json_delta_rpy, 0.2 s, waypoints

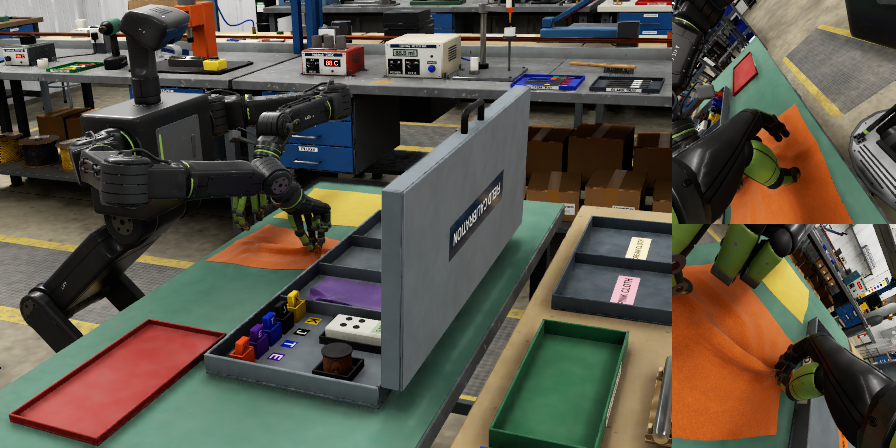R 467 -54 23, 17 5 -98, 0 100 5, 0, tips 17 45 120, 23 59 125, 6 58 124, -10 43 56, -22 42 51. L 299 -28 57, 0 -2 -100, 1 100 -2, 50, tips 15 -14 125, 23 -79 126, 6 -79 125, -10 -40 66, -21 -39 60. Base. Camera 1279 -1524 679, -43 84 -34, 90 44 -5

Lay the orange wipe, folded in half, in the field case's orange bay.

{"right": {"position": {"x": 0.1, "y": 0.0, "z": 13.2}, "thumb": {"thumb_x": -1.0, "thumb_y": 3.0, "thumb_z": -0.1}, "index": {"index_x": 0.0, "index_y": -7.0, "index_z": -2.0}, "middle": {"middle_x": 0.3, "middle_y": -3.9, "middle_z": -1.1}, "ring": {"ring_x": -0.1, "ring_y": 0.3, "ring_z": -0.2}, "little": {"little_x": 0.4, "little_y": 0.0, "little_z": 0.0}}, "left": {"position": {"x": -0.3, "y": 0.2, "z": 0.2}, "thumb": {"thumb_x": 0.1, "thumb_y": 0.1, "thumb_z": 0.0}, "index": {"index_x": 0.0, "index_y": -0.1, "index_z": 0.0}, "middle": {"middle_x": 0.0, "middle_y": -0.1, "middle_z": 0.0}, "ring": {"ring_x": 0.0, "ring_y": 0.0, "ring_z": -0.7}, "little": {"little_x": 0.3, "little_y": 0.0, "little_z": -0.7}}, "base": {"forward": 0.1, "left": -0.1, "turn_left": 0.0}}
